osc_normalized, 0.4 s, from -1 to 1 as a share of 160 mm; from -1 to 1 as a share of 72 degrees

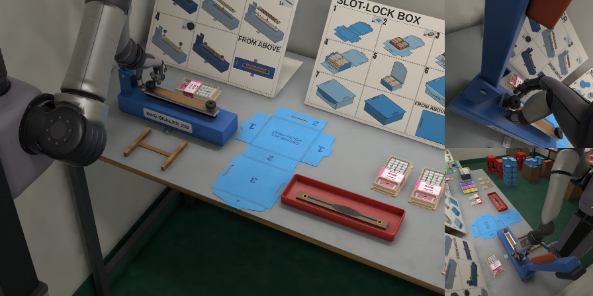R 542 11 95, 0 0 -100, 97 -23 0, 34, tips 12 15 104, 20 62 105, 5 63 105, -8 34 55. Camera -685 -938 1239, 64 38 -67, 49 -87 -3

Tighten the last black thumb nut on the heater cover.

[-0.004, -0.003, -0.002, 0.000, -0.001, 0.392, 0.13, 0.000, 0.000, 0.000, 0.000, 0.000, 0.000, 0.000, 0.000, 0.000, 0.000, 0.000, 0.000]
